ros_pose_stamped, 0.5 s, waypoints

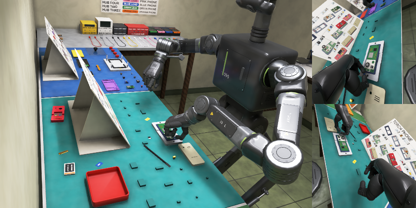R 329 -245 99, 0 0 -100, 76 65 0, 11, tips 17 28 107, 17 66 108, 6 43 74, -10 40 66, -21 39 59. L 350 53 25, 0 0 -100, -65 76 0, 0, tips 17 -35 106, 19 -55 108, 7 -44 69, -10 -41 61, -21 -40 55. Base. Camera 815 792 634, -39 -79 -47, -92 38 12
right_pose: {position: {x: 0.3287, y: -0.2452, z: 0.0992}, orientation: {x: 0.421, y: 0.907, z: -0.001, w: 0.001}}
right_gripper: {position: 0.0110}
right_thumb: {thumb_x: 0.0174, thumb_y: 0.0285, thumb_z: 0.1067}
right_index: {index_x: 0.0173, index_y: 0.0657, index_z: 0.1083}
right_middle: {middle_x: 0.0064, middle_y: 0.0433, middle_z: 0.0739}
right_ring: {ring_x: -0.0099, ring_y: 0.0400, ring_z: 0.0659}
right_little: {little_x: -0.0213, little_y: 0.0387, little_z: 0.0595}
left_pose: {position: {x: 0.3496, y: 0.0533, z: 0.0252}, orientation: {x: 0.346, y: -0.938, z: -0.002, w: 0.001}}
left_gripper: {position: 0.0000}
left_thumb: {thumb_x: 0.0174, thumb_y: -0.0347, thumb_z: 0.1063}
left_index: {index_x: 0.0187, index_y: -0.0549, index_z: 0.1080}
left_middle: {middle_x: 0.0068, middle_y: -0.0439, middle_z: 0.0690}
left_ring: {ring_x: -0.0096, ring_y: -0.0413, ring_z: 0.0612}
left_little: {little_x: -0.0211, little_y: -0.0402, little_z: 0.0547}
base: {forward: 0.0000, left: 0.0000, turn_left: 0.000}

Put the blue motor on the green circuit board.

right_pose: {position: {x: 0.3287, y: -0.2454, z: 0.0991}, orientation: {x: 0.421, y: 0.907, z: 0.000, w: 0.001}}
right_gripper: {position: 0.0107}
right_thumb: {thumb_x: 0.0173, thumb_y: 0.0282, thumb_z: 0.1068}
right_index: {index_x: 0.0171, index_y: 0.0656, index_z: 0.1082}
right_middle: {middle_x: 0.0064, middle_y: 0.0433, middle_z: 0.0737}
right_ring: {ring_x: -0.0099, ring_y: 0.0401, ring_z: 0.0653}
right_little: {little_x: -0.0212, little_y: 0.0387, little_z: 0.0595}
left_pose: {position: {x: 0.3370, y: 0.0063, z: 0.0197}, orientation: {x: 0.366, y: -0.931, z: -0.003, w: 0.001}}
left_gripper: {position: 0.0003}
left_thumb: {thumb_x: 0.0175, thumb_y: -0.0377, thumb_z: 0.1047}
left_index: {index_x: 0.0187, index_y: -0.0520, index_z: 0.1064}
left_middle: {middle_x: 0.0067, middle_y: -0.0439, middle_z: 0.0695}
left_ring: {ring_x: -0.0096, ring_y: -0.0407, ring_z: 0.0616}
left_little: {little_x: -0.0210, little_y: -0.0402, little_z: 0.0552}
